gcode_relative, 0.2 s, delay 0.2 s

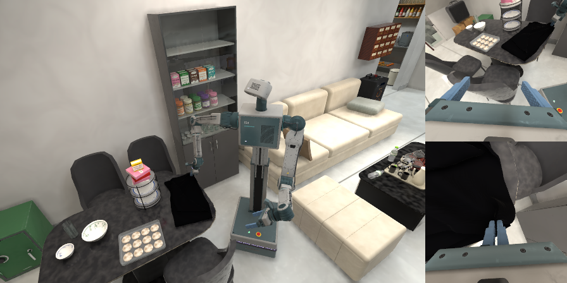R 80 -609 811, -8 -47 -88, -85 -43 30, 4. L 665 27 1100, 1 -83 -56, -94 19 -29, 110. Camera 1448 114 2162, -79 -28 -55, -28 96 -8

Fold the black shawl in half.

T1 G91 G1 X-0.6 Y2.7 Z-8.5 A0.7 B-0.3 C0.8 S0.0
